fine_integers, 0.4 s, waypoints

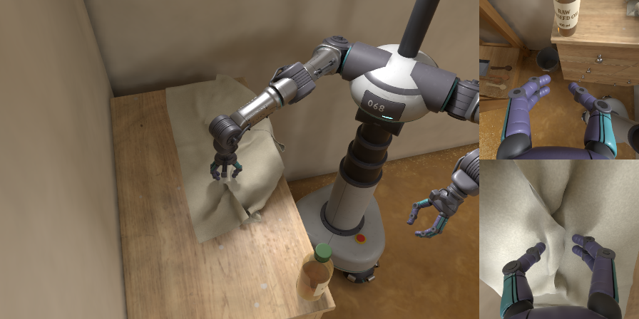R 464 -283 906, 1 -1 -100, 55 -84 2, 30, tips 0 -22 96, 8 20 97, -8 20 97. L 453 182 1038, 56 -33 -76, -65 -74 -15, 21, tips 0 16 96, 8 -15 97, -8 -16 97. Camera 1003 78 1790, -54 -32 -78, -51 86 0
46401,-28265,90624,29936,8936,119,3036,0,-2155,9579,760,2009,9662,-760,2013,9679,45299,18175,103786,26472,-10791,10379,2055,0,1636,9591,760,-1535,9709,-760,-1564,9689

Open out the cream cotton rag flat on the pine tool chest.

45944,-27573,93161,29935,8935,112,3048,0,-2220,9605,760,2082,9654,-760,2099,9727,45291,18189,103787,26472,-10791,10380,2069,0,1677,9630,760,-1521,9724,-760,-1588,9695
